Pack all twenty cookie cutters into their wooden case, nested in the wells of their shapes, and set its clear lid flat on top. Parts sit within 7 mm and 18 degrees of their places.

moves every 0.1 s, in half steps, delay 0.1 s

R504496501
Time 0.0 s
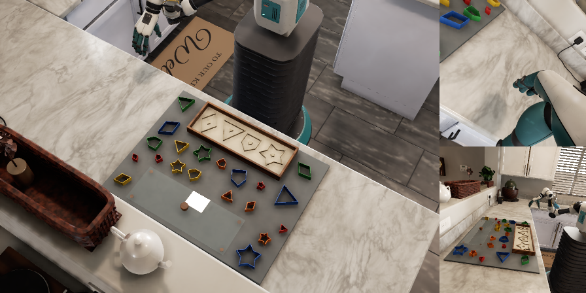C558 R433873605500600500447500415096t515488623i521606624m504606625r487607622l472604602e454890671

hold
Ri501500500r500489501l500498501
R502496498i502500500m501500500r500458494l502476507
Rm502500500r502436467l506446496
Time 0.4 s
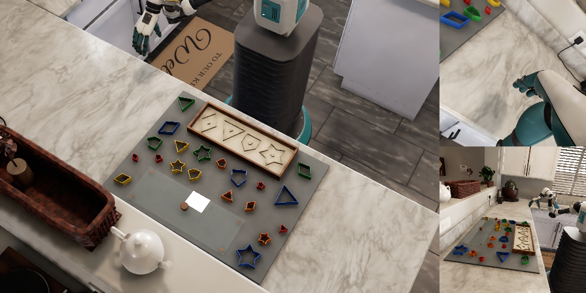C558 R433873605500600500447500415096t515488623i521606624m504606625r487605622l472604603e454890671

Rm502500500r503448447l507438468
Ri501500500r502475456l504461454
Rl502488462
Rl500500484
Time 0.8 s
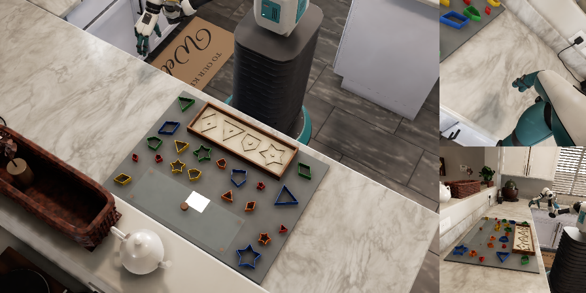C558 R433873605500600500447500415096t515488623i523605624m506606625r490539572l478538570e454890671

Rt500501500i500499500m500499500r500501495l501501494
R509504491t500512501i500485501m500488500
R512508490i500485501
Rt500514501i500487500m500488500
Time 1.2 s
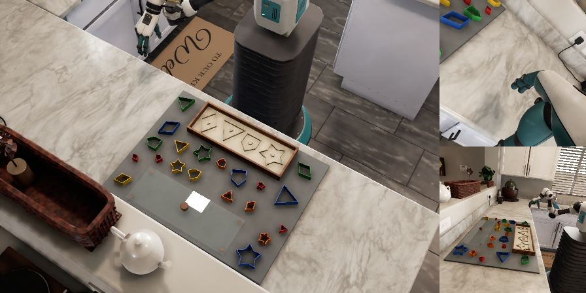C558 R433874604500600500447500415089t515494624i524596626m506600625r490540567l479539559e454891670

R504498499t500512500i500489500m500488500
Rt500513500i500488500m500488500
R502496500498500500500t500513500i500488500m500488500
Rt500512500i500488500m500488500
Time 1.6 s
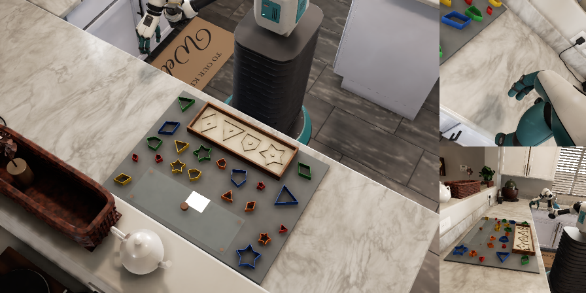C558 R434875604500600500447500415058t515510624i524581625m506585625r490540567l479539559e455892668

Rt500510500i500493500m500488500
R504496499t500509500i500495500m500493500
Rt500502500i500496500m500495500
R504488499t500503500i500497500m500497500e500492502
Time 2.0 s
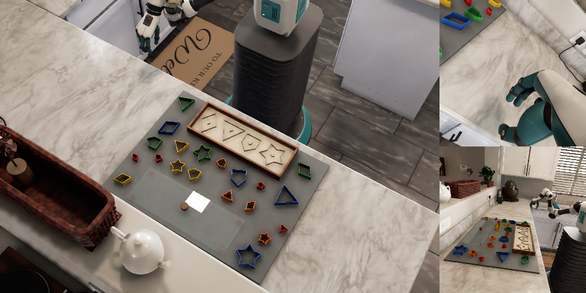C558 R434875604501600499447500415035t515522624i524572625m506572625r490540567l479539559e455892670

R504476501e502482502
R504462501500500502500t500507499i500497499m500496499r500500498l500500499e505468505
R504454503t500502500i500499500m500499500r500500499l500499500e507458507
R504446503i500501500l500500501e505450505
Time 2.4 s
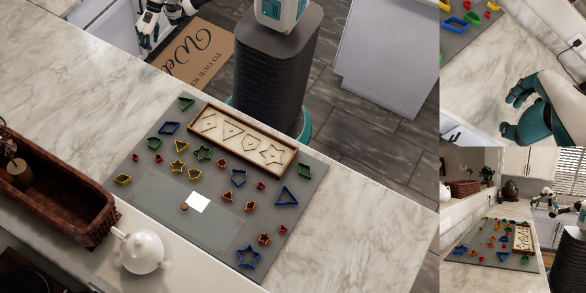C558 R434870604500600499447499415028t515526624i524568625m506569625r490540566l479539559e456889669

R504432503498500502500t500498500r500500501l500500501e502444500
R506428503i500501500e498440502
R506434503498500502500t500499500e499444508
R506436503498500502500e499444510
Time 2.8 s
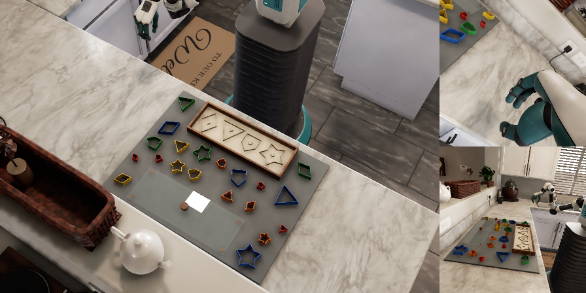C558 R434857605499600498447498415030t515525624i524569625m506569625r490540566l479539560e457878667

R506436503498500502500e499444510
R506436503498500502500e498444512
R506438503498500502500e498446512
R506444501e498450512
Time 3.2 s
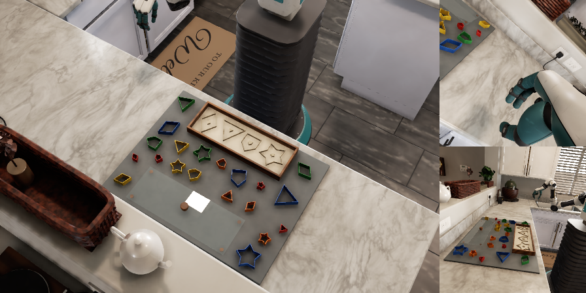C558 R434844606498600496448495415030t515524624i524569625m506569625r490540566l479539560e457866668

R506446501498500502500e500452512
R504446501e499452510
R504450501e498452512
R504450501e499452510
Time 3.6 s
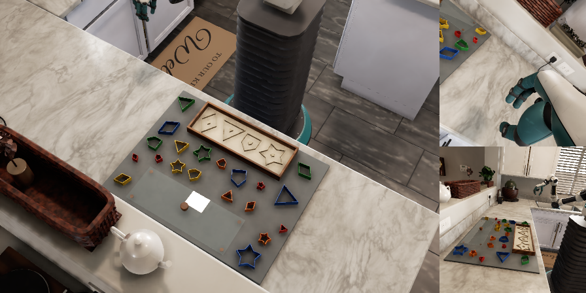C558 R435833606497600494448494415030t515524624i524569625m506569625r490540566l479539560e457856668

R504452501e498454514
R504462501e499460520
R504476499e499472520
hold
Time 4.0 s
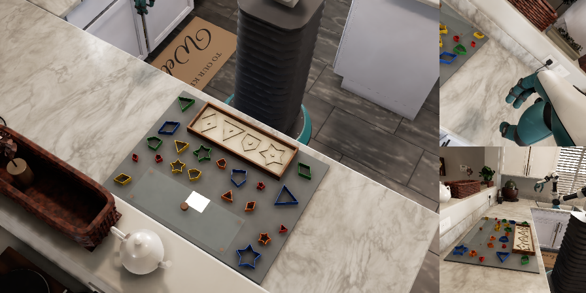C558 R435825606497600494448494415030t515524624i524569625m506569625r490540566l479539560e458847668

hold
hold
hold
hold
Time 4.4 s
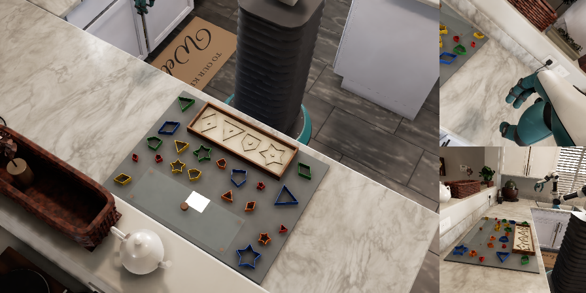C558 R435825606498600494448494415030t515524624i524569625m506569625r490540566l479539560e458846670

hold
B501501503
B505503510
B509507521
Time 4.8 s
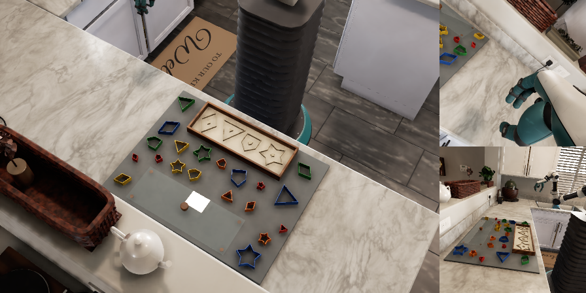C558 R435825606498600494448494415030t515524624i524569625m506569625r490540566l479539560e458846669

B514511532
B518514542
B523517552
B526521560
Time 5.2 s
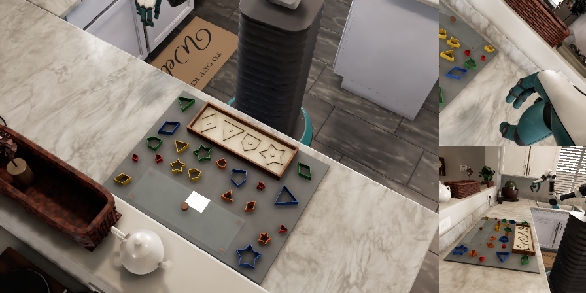C558 R442824585498600494457494410030t515524624i524569625m506569625r490540566l479539560e459846652

B529524567
B530525572
B532527577
B534528580
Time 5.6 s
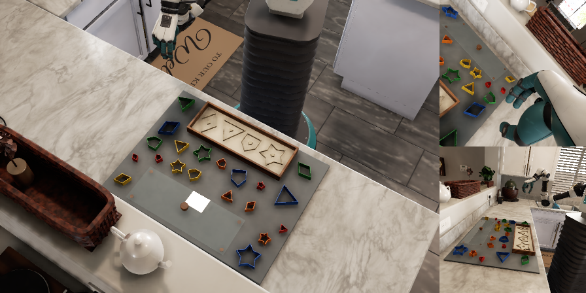C558 R463825544499600494476494403030t515524624i524569625m506569625r490540566l479539560e464846616

B534528580
B535529583
B534529581
B533527577
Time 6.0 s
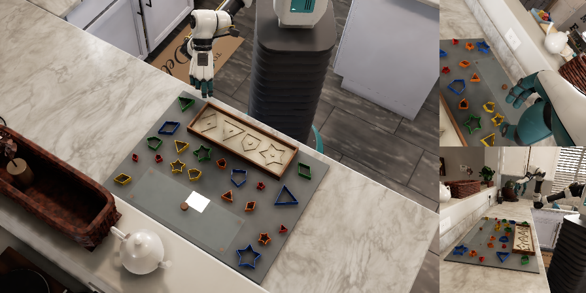C558 R496825503501600494500494400030t515524624i524569625m506569625r490540566l479539560e481846574

B531526574
B528523567
B526521561
B522518552
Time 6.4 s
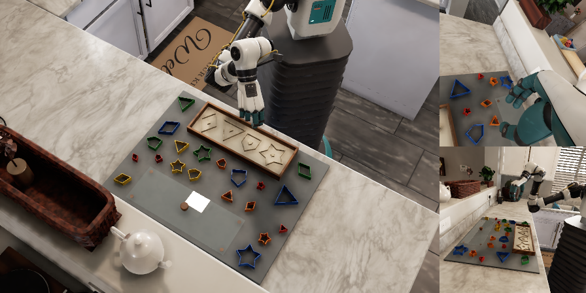C558 R533824476502600494521494402030t515524624i524569625m506569625r490540566l479539560e503846541

B518515543
B514511533
B510507522
B505503511
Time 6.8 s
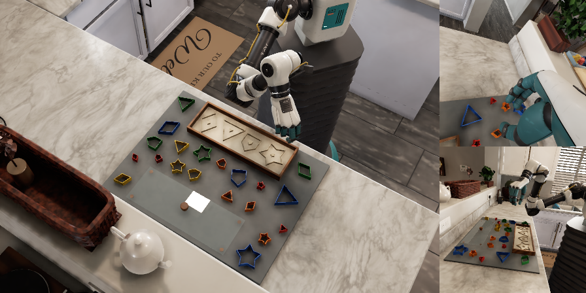C558 R557824463503600495532494405030t515524624i524569625m506569625r490540566l479539560e520846523

hold
hold
hold
R506496501
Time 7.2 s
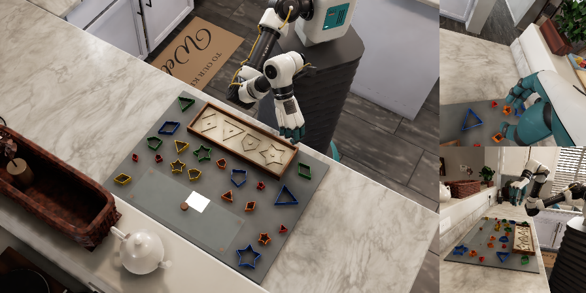C558 R557824463503600494533494406030t515524624i524569625m506569625r490540566l479539560e522846521

hold
hold
hold
hold
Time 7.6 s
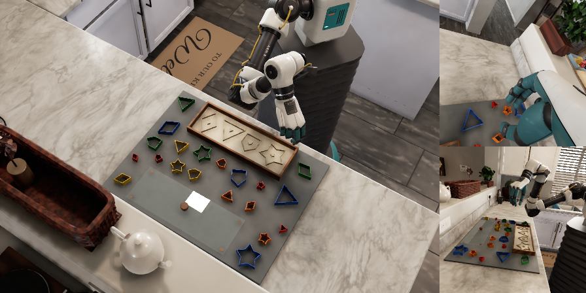C558 R558824463503600495533494406030t515524624i524569625m506569625r490540566l479539560e524846520

hold
hold
hold
R504500501500498502500
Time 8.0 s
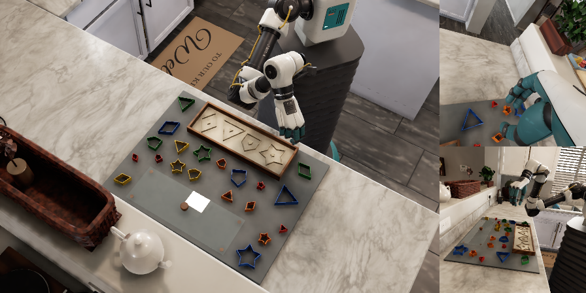C558 R558824463503600495533494406030t515524624i524569625m506569625r490540566l479539560e524846520

R500508498503492505500
R497522495507484507500
R491534493509474509500
R489546490508466511500
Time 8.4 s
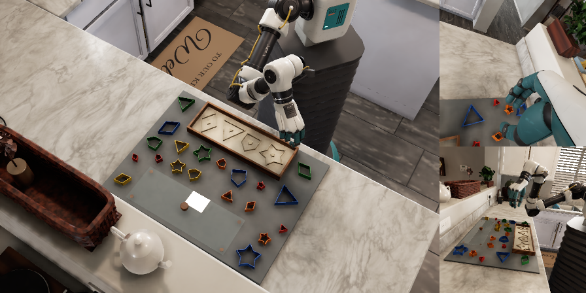C558 R557828462499600498541498409030t515524624i524569625m506569625r490540566l479539560e523846521

R483556489510460512500
R481562491512456512500
R477570492511452508500
R475572494510450503500
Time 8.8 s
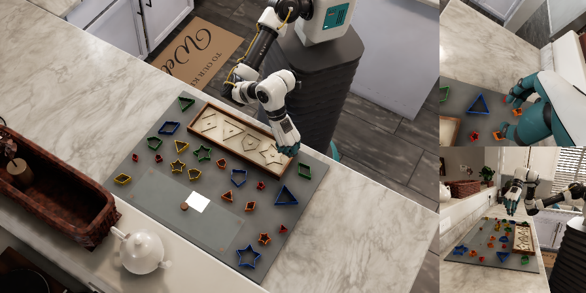C558 R553841460491599505565510425030t515524624i524569625m506569625r490540566l479539560e518846524

R468572497508452501500
R466570499505452497500
R465566501501456492500
R467560501500462490500
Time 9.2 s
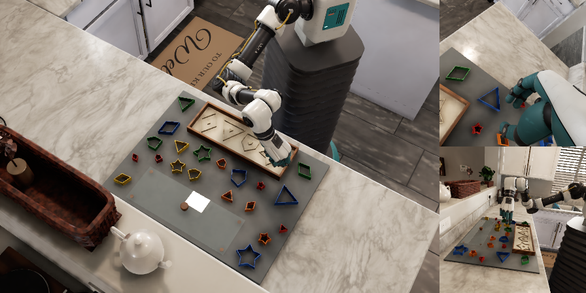C558 R546856459489599506587512452030t515524624i524569625m506569625r490540566l479539560e511846530

R469554501498466490500
R471544502496472489500
R475534502496478489500
R479526503495484491500
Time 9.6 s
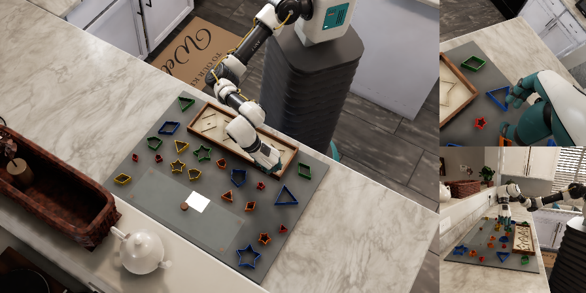C558 R539868458496600503596505474030t515524624i524569625m506569625r490540566l479539560e505844534

R485518504495490493500
R491508503496494497500
hold
hold
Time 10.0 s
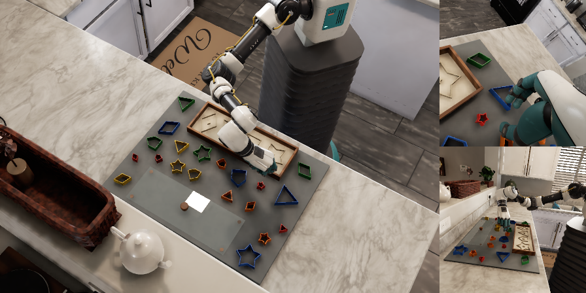C558 R536871459500600500598500480030t515524624i524569625m506569625r490540566l479539560e502843536

hold
hold
hold
R503494505
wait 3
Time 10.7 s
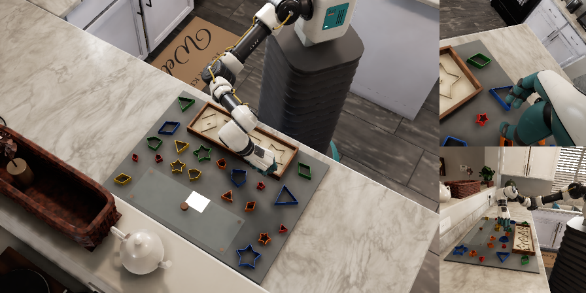C558 R537871459500600500598500480030t515524624i524569625m506569625r490540566l479539560e502842536

R504510503
R506528503
R508554503
R508574503
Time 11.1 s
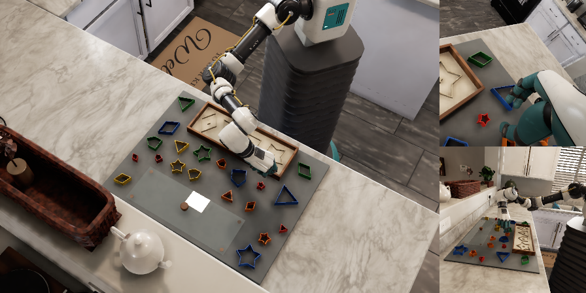C558 R537874459500600500598500480030t515524624i524569625m506569625r490540566l479539560e502844537

R510584503
R510582503
R508568503
R506552503
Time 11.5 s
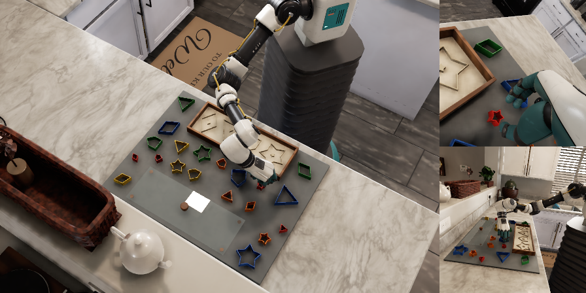C558 R538890459500600500598500480030t515524624i524569625m506569625r490540566l479539560e507852539

R504528503
hold
hold
hold
R502508500t500502500m500499500
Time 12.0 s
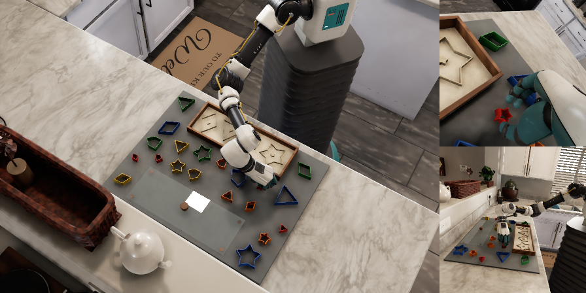C558 R539898459500600500598500480030t515524624i524569625m506569625r490540566l479539560e510855540

R502520500t501506499i500497500m500497499r500501498l500500499
R502520500t500501500i500499500m500499500r500501500l501500500
R502510500t500505499i500497499m500497499r500500499l501500499
R502502500t499500500i500499500m501500500r500500501l501500500
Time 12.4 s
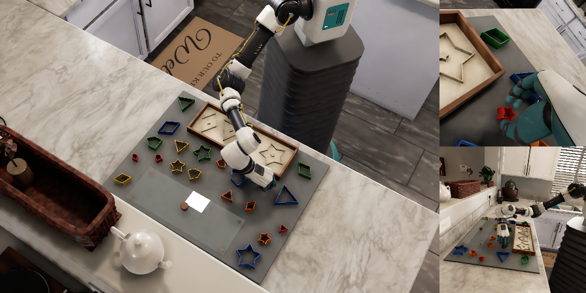C558 R539902459500600500598500480025t515528624i524568625m506567625r490541565l479539559e511856540

R502498502t500504499i500498499m500498499r500500499l500500499
Rt501507498i500496499m500497499r500500497l500500497
Rt500499500i500501500m500500501r500500501l500500501
Rt500501500i500500501m500499500r500500501l500500501
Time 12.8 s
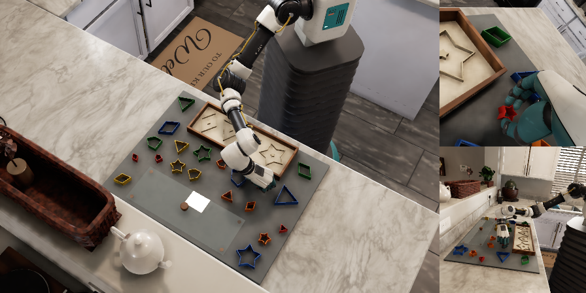C558 R539902459500600500598500480019t515531623i524565624m506565624r490540565l479539558e512857540

Rt500504499i499498500m500498499r500501498l500501498
R502498502t501508498i499496499m500496498r500500497l501500497
Ri500496499m500496499r500500497l501500497
R502496502r500500497l501501498
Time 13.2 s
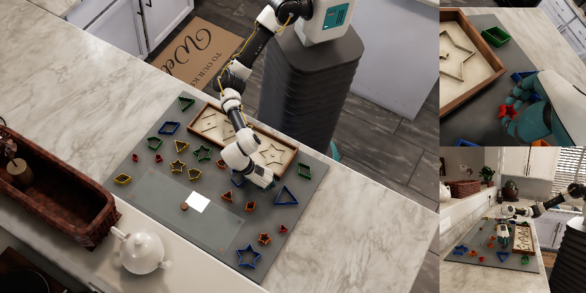C558 R539902459500600500598500480016t516533623i523564625m506564624r490541563l479540557e511857540

Rt500505499l500500498
Rt500506499r500500497l500500498
Ri499497499m500497499r500501497l500500498
Ri499496499l500501498
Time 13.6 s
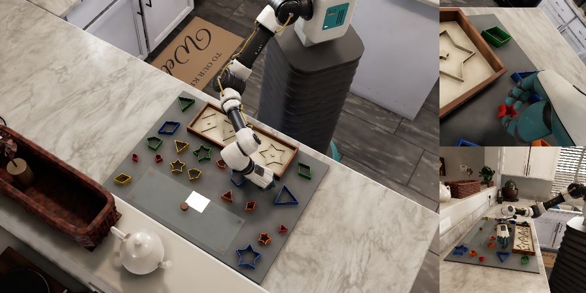C558 R539902459500600500598500480015t516534623i524564625m506563624r490541560l479540554e511857540

R502484502t500506498m500496499r500501498l500501498
R502460502r500501498
R505446509500496500500t500507498l500501499
R509446520500490500500l500501499
